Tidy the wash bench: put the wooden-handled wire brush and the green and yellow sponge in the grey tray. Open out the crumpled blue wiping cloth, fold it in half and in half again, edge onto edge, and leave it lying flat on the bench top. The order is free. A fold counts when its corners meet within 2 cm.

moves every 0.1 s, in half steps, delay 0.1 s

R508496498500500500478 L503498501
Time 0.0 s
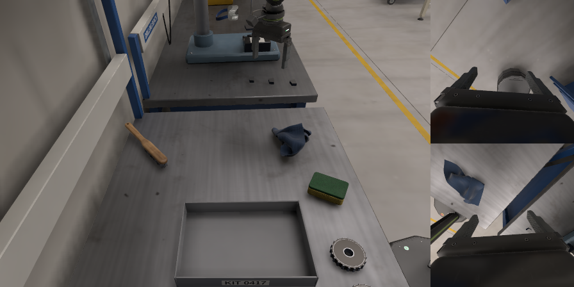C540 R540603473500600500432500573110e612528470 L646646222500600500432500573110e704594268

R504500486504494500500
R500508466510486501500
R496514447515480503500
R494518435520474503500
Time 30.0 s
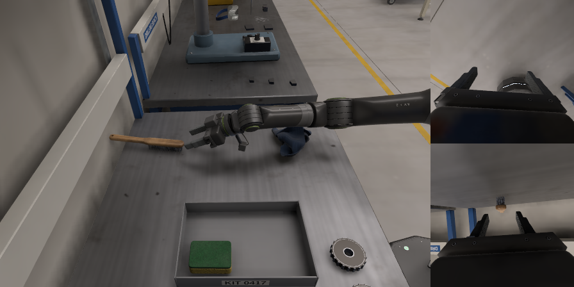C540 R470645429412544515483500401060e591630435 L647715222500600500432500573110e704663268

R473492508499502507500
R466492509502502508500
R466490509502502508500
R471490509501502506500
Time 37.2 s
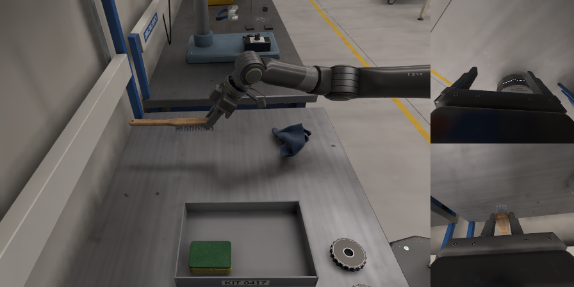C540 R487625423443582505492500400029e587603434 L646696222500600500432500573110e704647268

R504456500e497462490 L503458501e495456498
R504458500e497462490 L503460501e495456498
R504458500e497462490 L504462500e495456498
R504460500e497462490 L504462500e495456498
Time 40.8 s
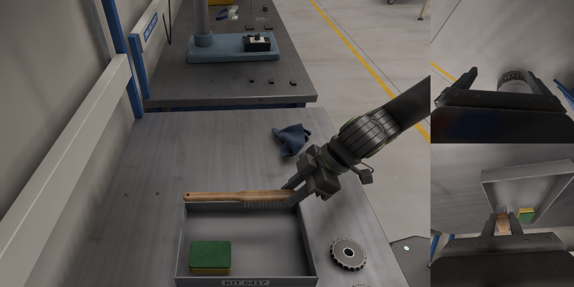C540 R534634354443582503495500400029e605622403 L646671222500600500432500573110e704619268

R511522487498498501500
R505504497
hold
hold
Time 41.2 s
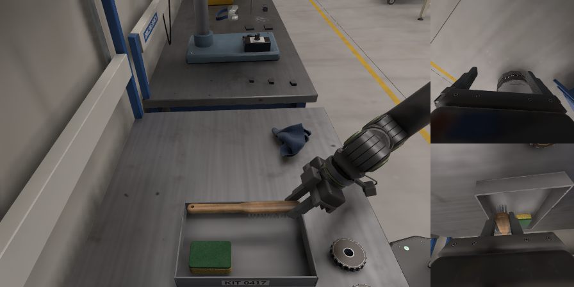C540 R535638351443582502496500400029e609626401 L647671222500600500432500573110e704619268

hold
hold
hold
hold
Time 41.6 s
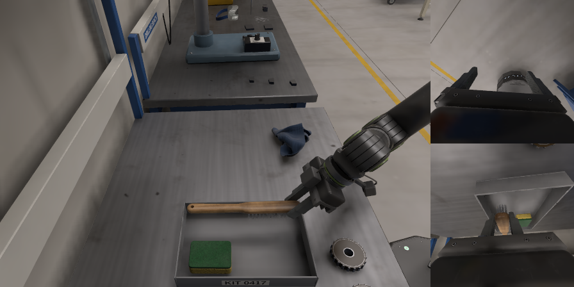C540 R535638351443582502496500400029e609625401 L646671222500600500432500573110e704619268

R501520502
R499544503
R501548502
R502538499501500502500
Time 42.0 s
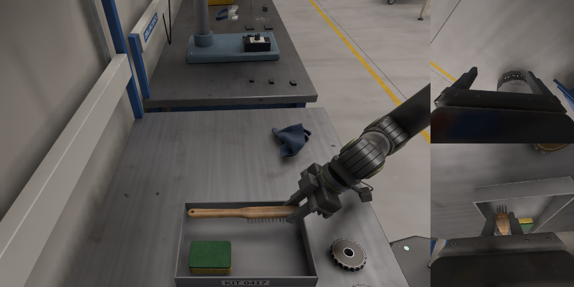C540 R535645352443582502496500400029e611627401 L647671222500600500432500573110e704619268

R503528501
R503520501500500500517
R503508501
hold
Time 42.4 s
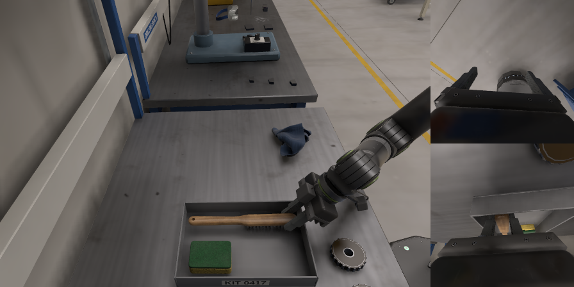C540 R535651351443582502496500400029e614629401 L647671222500600500432500573110e704619268

hold
hold
hold
hold
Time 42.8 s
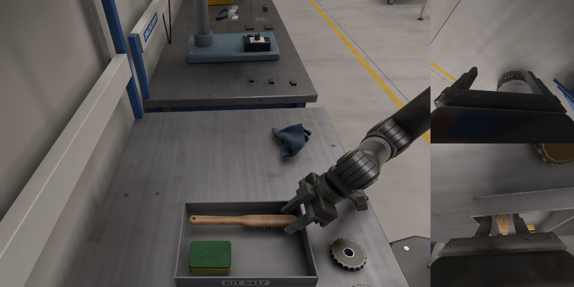C540 R535651351443582502496500400046e614630401 L647671222500600500432500573110e704619268

hold
R503494501 L503494501
R503484501e498486492 L503486501e496482497
R503470501e499470494 L503472501e496466497
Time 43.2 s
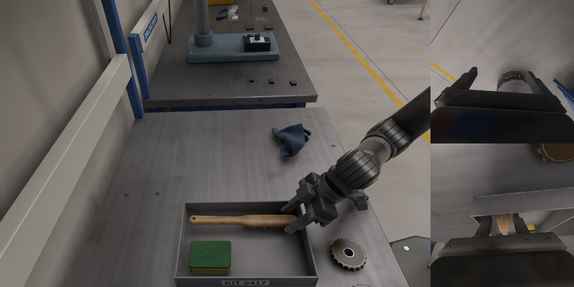C540 R535651351443582502496500400046e614629401 L647670222500600500432500573110e704619268

R503458501e498460492 L503460501e496454497
R503450501e496456493 L504450503e495452496
R503448501e496456493 L504448503e495452496
R503454501e498458492 L503454501e495452496
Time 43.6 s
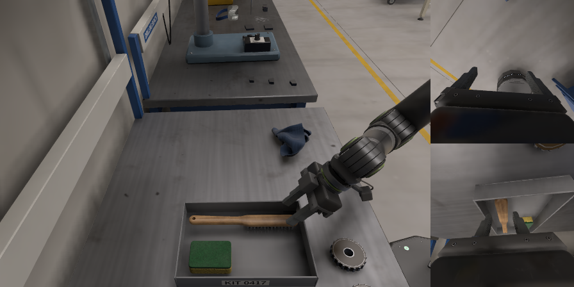C540 R535641351443582502496500400046e613622401 L646661222500600500432500573110e704612268

R503460501e498460492 L503460501e495454496
R502460499e498460492 L503460501e495454496
R503460501e498460492 L503460501e495454496
R503460501e499460494 L504460500e496454497
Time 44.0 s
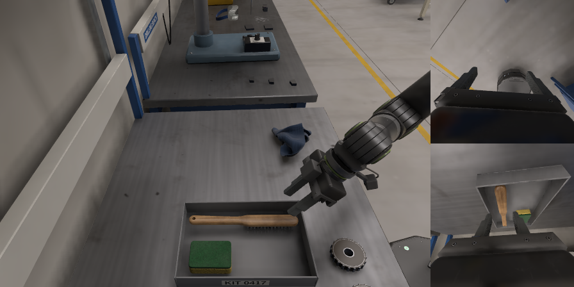C540 R535632351443582502496500400046e613613401 L646652222500600500432500573110e704603268

R503458501e499460494 L505460502e496454497
R503458501e498458492 L504460503e495454498
R503458501e498458492 L503458501e494452497
R503460501e499460494 L503460501e494452497
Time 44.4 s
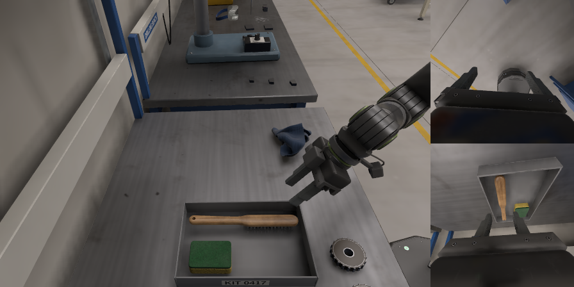C540 R535623351443582502496500400046e613604401 L647643222500600500432500573110e705594268

R503466501e502462492 L503468501e495454498
R504478500e502472492 L504480503e495462498
hold
R503498501 L503498501
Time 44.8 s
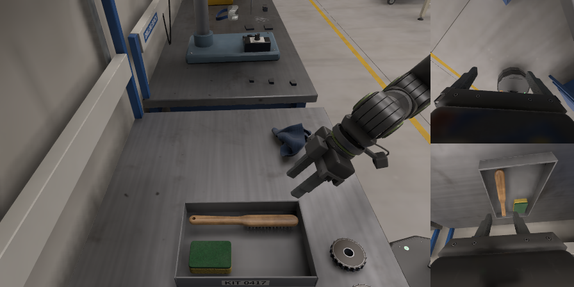C540 R535617351443582502496500400046e614596401 L647637222500600500432500573110e704586268

hold
hold
hold
R513498516494508501488
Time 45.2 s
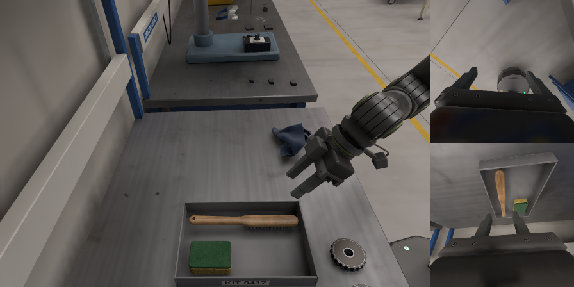C540 R535618351443582502496500400046e614596401 L646637222500600500432500573110e704586268

R522502531489516504500
R528506544482522505500
R533506548478526505500
R535508552478528505500
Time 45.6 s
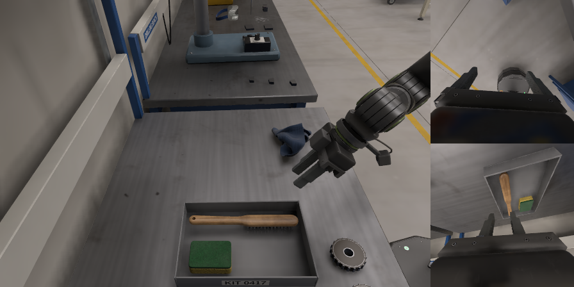C540 R539619359441581501482489402034e617598408 L646637222500600500432500573110e704586268

R533508553478528505500
R533508553478528505500
R535508552480528504500
R535508552480530504500
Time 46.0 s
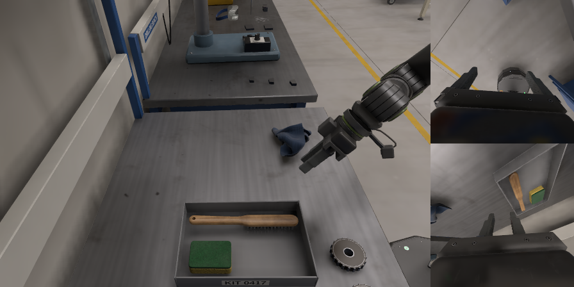C540 R546621370438578501463472412034e624600423 L646637222500600500432500573110e704586268

R535508552478530505500
R535508552478528505500
R535508552478528505500
R535508552478528505500
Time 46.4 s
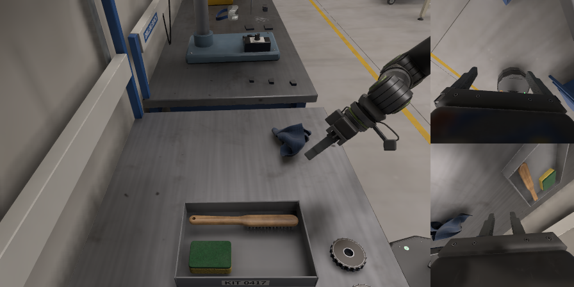C540 R553623382435576502446456428034e631599437 L646637222500600500432500573110e704586268

R533508553478528505500
R532508551478528505500
R534508550478530505500
R532510551478530505500
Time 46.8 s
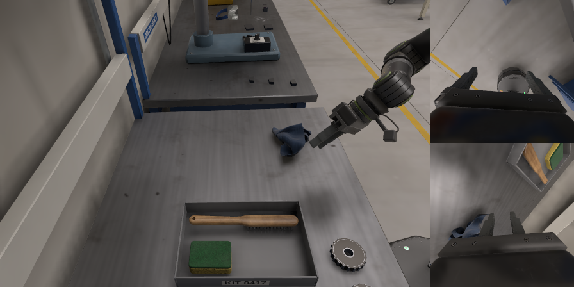C540 R560626393433574503435443450034e638595450 L646637223500600500432500573110e704586268

R530514552478528505500
R533518560478528505500
R533524569478528505500
R533532578478528505500
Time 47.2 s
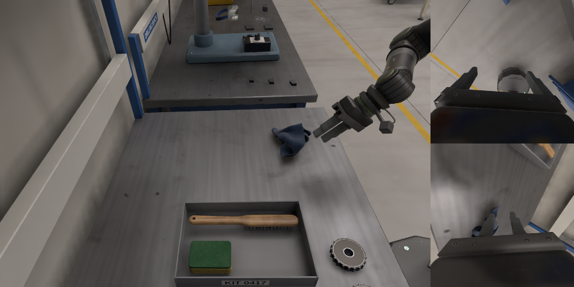C540 R567629406431572505429434476034e646589462 L646637222500600500432500573110e704585268

R532538580478528505500
R527538574478528505500
R517538564481526503500
R498538542489514501500
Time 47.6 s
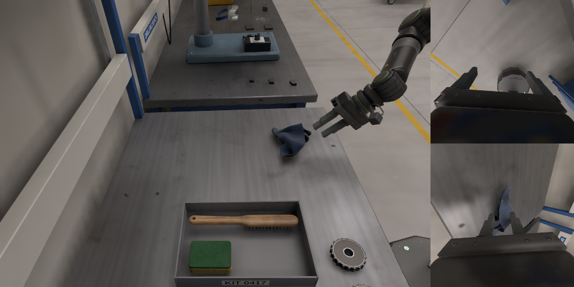C540 R573638423430571508429430503034e655580473 L647637223500600500432500573110e704585268

R482536521496504502500
R485520506
R498504501
hold
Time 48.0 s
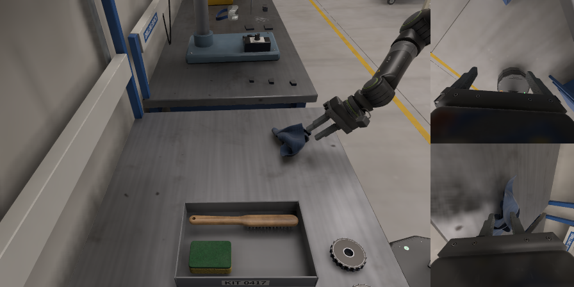C540 R570645427430571509430429509034e657581472 L646637222500600500432500573110e704585268

hold
R490508503
R475518504
R471520502
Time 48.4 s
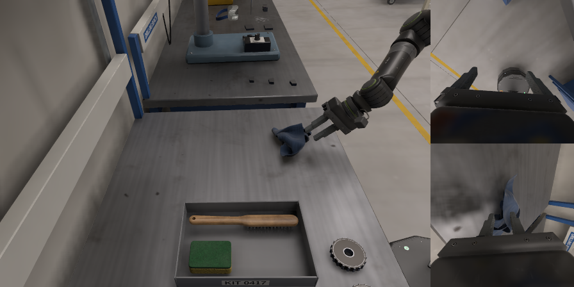C540 R568646428430571509430429508034e656582472 L647637223500600500432500573110e704585268

R474520503
R477520504
R480516504
R489508501
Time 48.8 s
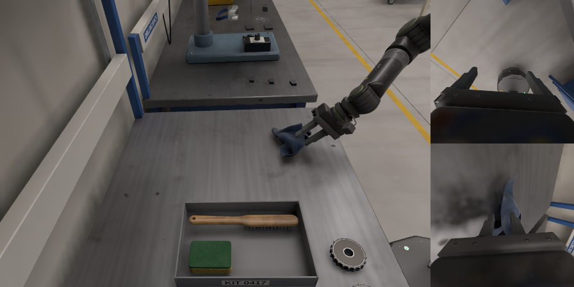C540 R561651428430571509430429509034e653585468 L646637222500600500432500573110e704585268

hold
hold
R503496501500500500466
hold
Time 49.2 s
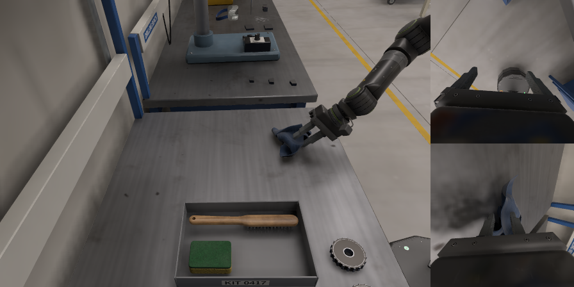C540 R560652428430571509430429508034e652586467 L646637222500600500432500573110e704585268

R503498501
hold
hold
hold
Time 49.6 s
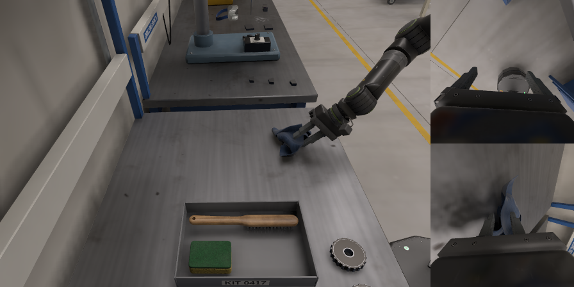C540 R560652429430571509430429508034e652586467 L646637222500600500432500573110e704585268

hold
hold
hold
hold
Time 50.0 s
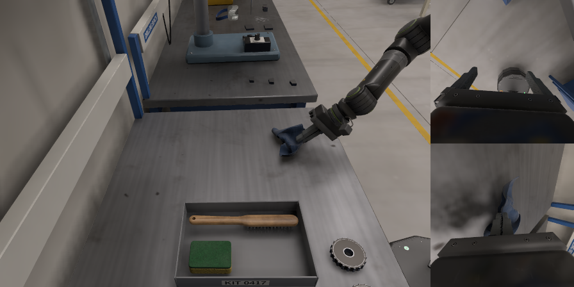C540 R560652429430571509430429508002e652586467 L646637222500600500432500573110e704585268

hold
hold
hold
R503468496498506492500
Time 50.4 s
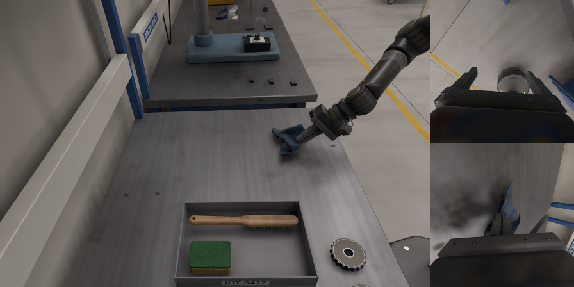C540 R560652429430571509430429509002e652586467 L646637222500600500432500573110e704585268

R501436493496514484500
R500418488496518480500
R501414486495518478500
R504412482494520476500
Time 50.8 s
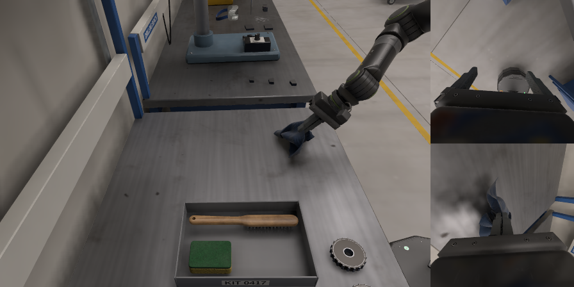C540 R560638427440579513423439518002e643577471 L646637223500600500432500573110e704585268

R506414478494522476500
R505430479491526480500
R503450480490530485500
R505458479489534488500
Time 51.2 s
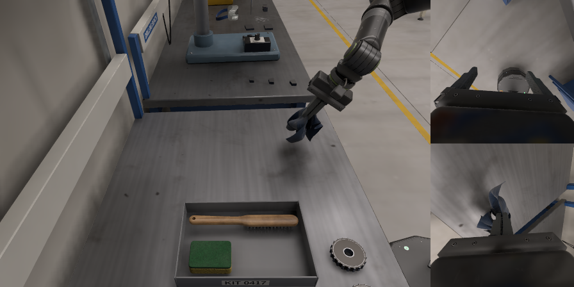C540 R560622422457588518419453536002e626560473 L646637222500600500432500573110e704585268

R505460479489534488500
R505460479488534486500
R505462477489534488500
R506462474489534488500
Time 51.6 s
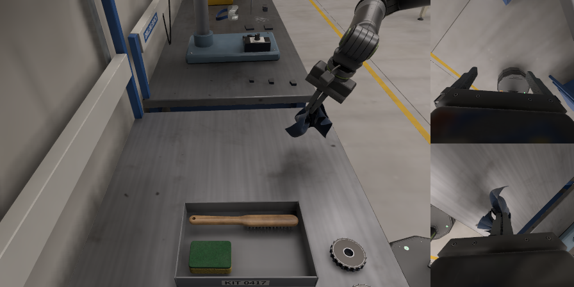C540 R561614417471594519428465560002e618555469 L646637222500600500432500573110e704586268

R506462474489534488500
R505464477489532488500
R504466475489532488500
R504468475489534488500
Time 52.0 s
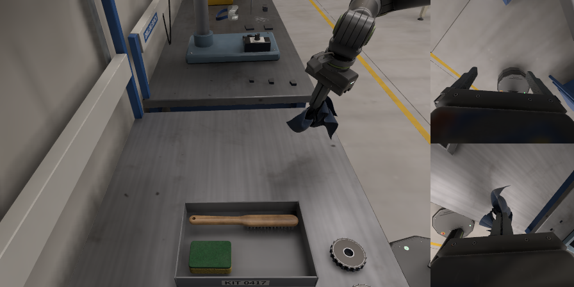C540 R561606412485597517443477579002e611554464 L646637222500600500432500573110e704586268

R505470472487534489500
R507468467489534492500
R505466463489534497500
R504468457489536497500
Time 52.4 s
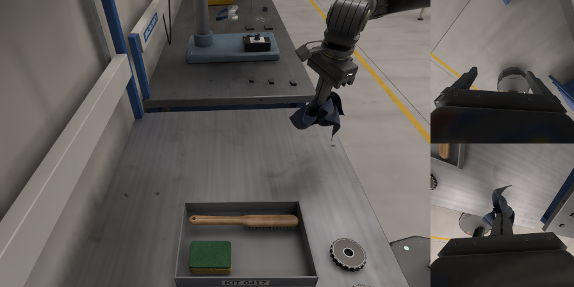C540 R562599404496599511464488593002e606554459 L646637222500600500432500573110e704586268

R505470454489536497500
R505472454490536499500
R504476457490534499500
R504480466491528500500
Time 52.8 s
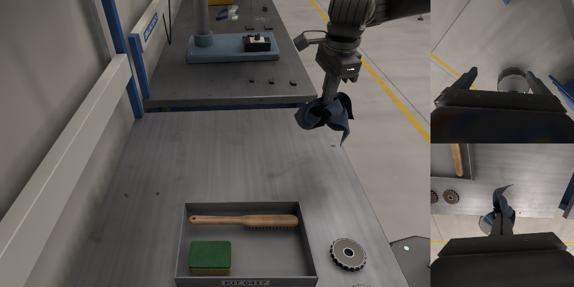C540 R562593394500600504491496600002e602557452 L646637222500600500432500573110e704586268

R504486477493520499500
R503492489
hold
hold
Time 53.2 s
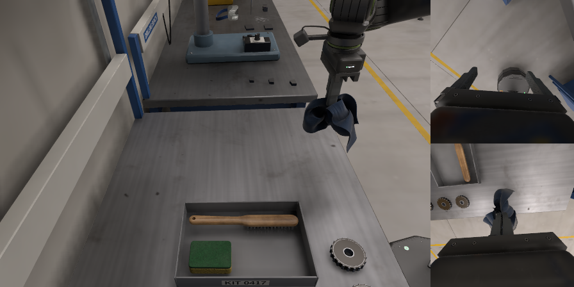C540 R562591390501600500503500600002e600558449 L646637222500600500432500573110e704586268

hold
hold
R505498502500502500500
R507498501
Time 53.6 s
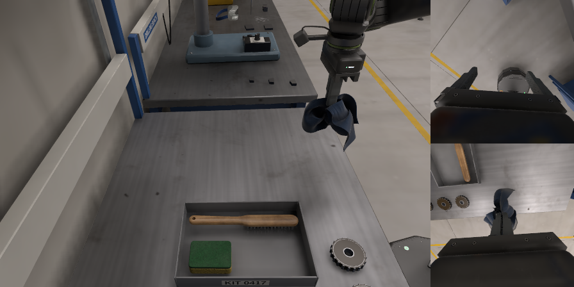C540 R562591390501600500503500600002e600558449 L646637222500600500432500573110e704586268

hold
hold
hold
hold
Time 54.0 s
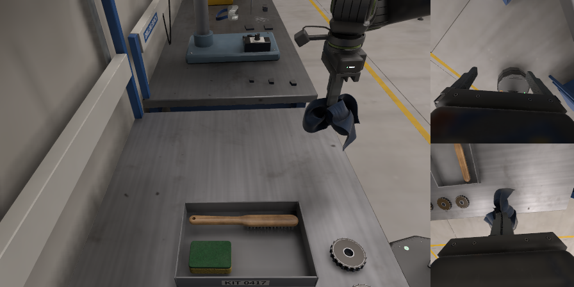C540 R562591390501600500504500600002e600558449 L646637222500600500432500573110e704586268

hold
hold
hold
hold
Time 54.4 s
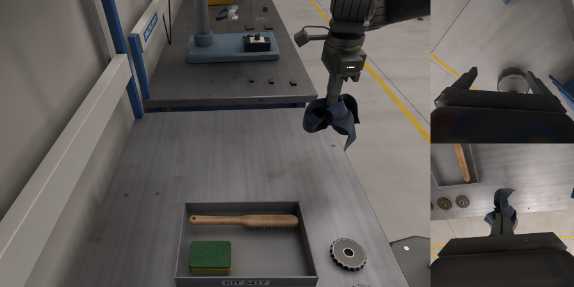C540 R562591390501600500504500600002e600558449 L646637222500600500432500573110e704586268

hold
hold
hold
hold
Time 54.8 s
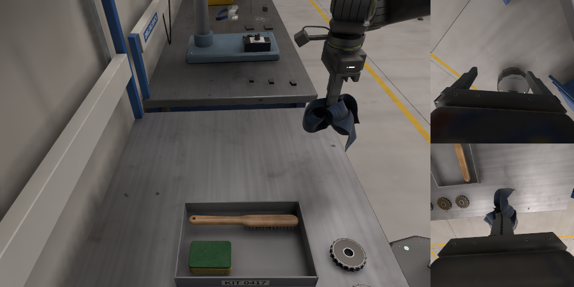C540 R562591390501600500504500600002e600558449 L646637222500600500432500573110e704586268

hold
hold
hold
R503484501
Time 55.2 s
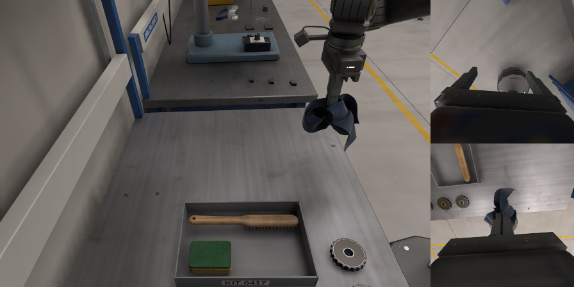C540 R562591390501600500504500600002e600558449 L646637222500600500432500573110e704586268

R503490501
R503594501
R503674501
R504538500
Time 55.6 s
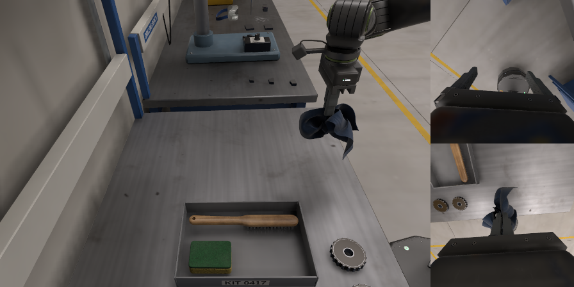C540 R562604390502600500504500600002e602563448 L647637222500600500432500573110e704586268

R504376500
R505470502
R507620501
R504526500
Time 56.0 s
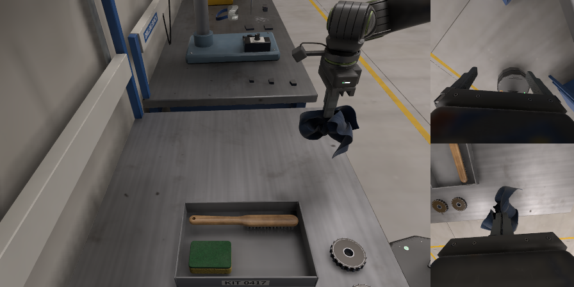C540 R562605390501600500504500600002e603564448 L647637222500600500432500573110e704586268

R501372502
R504448503
R507584501500500500500
R504526500
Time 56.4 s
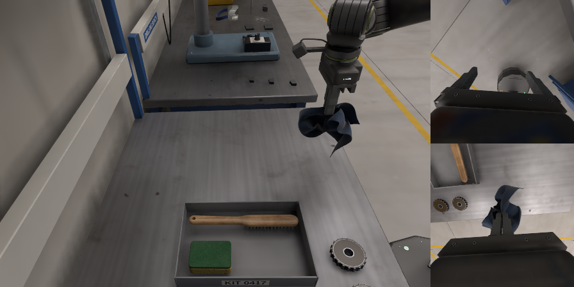C540 R562602390501600500504500600002e602563448 L646637222500600500432500573110e704586268

R503402501
R505402502
R507464501
R504494500
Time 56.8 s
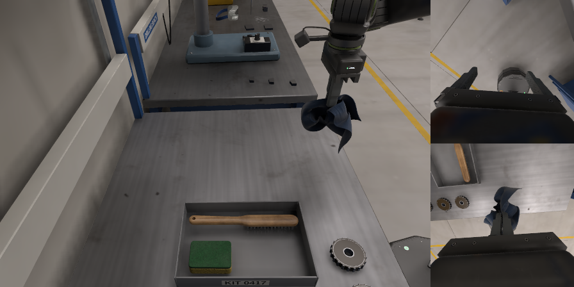C540 R562591390500600500503500600002e601559449 L646637222500600500432500573110e704586268

hold
hold
hold
hold
